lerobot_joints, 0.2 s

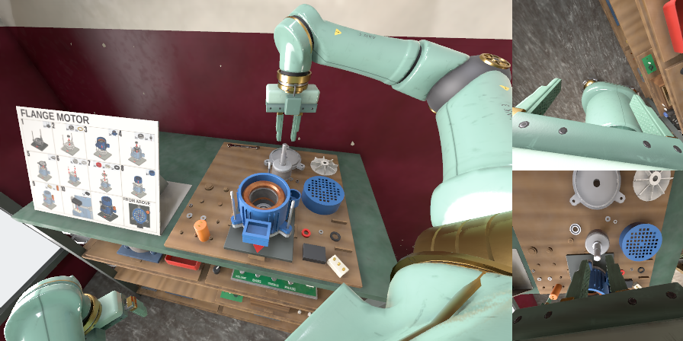R joints 122 65 -97 106 -121 125 -147, 460 -345 1064, 0 0 -100, -57 -82 0, 26. L joints 14 -7 -4 112 63 -160 72, 402 191 750, 0 0 -100, 0 -100 0, 110. Torso joints 282. Base. Head -34 43. Camera 158 -47 1323, 61 -41 -68, -56 -83 0
{"right_j1.pos": 121.5, "right_j2.pos": 64.7, "right_j3.pos": -96.6, "right_j4.pos": 105.8, "right_j5.pos": -120.8, "right_j6.pos": 124.5, "right_j7.pos": -146.8, "right_grip.pos": 24, "left_j1.pos": 13.8, "left_j2.pos": -6.8, "left_j3.pos": -4.4, "left_j4.pos": 112.4, "left_j5.pos": 62.9, "left_j6.pos": -159.5, "left_j7.pos": 71.7, "left_grip.pos": 100, "t1.pos": 281.6, "forward.pos": 0.0, "left.pos": 0.0, "turn_left.pos": 0.0, "pan.pos": -34.0, "tilt.pos": 42.5}

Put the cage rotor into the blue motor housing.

{"right_j1.pos": 120.9, "right_j2.pos": 64.8, "right_j3.pos": -96.5, "right_j4.pos": 106.1, "right_j5.pos": -120.7, "right_j6.pos": 123.8, "right_j7.pos": -146.3, "right_grip.pos": 24, "left_j1.pos": 13.9, "left_j2.pos": -6.9, "left_j3.pos": -4.4, "left_j4.pos": 112.4, "left_j5.pos": 62.9, "left_j6.pos": -159.5, "left_j7.pos": 71.7, "left_grip.pos": 100, "t1.pos": 281.7, "forward.pos": 0.0, "left.pos": 0.0, "turn_left.pos": 0.0, "pan.pos": -34.0, "tilt.pos": 42.5}
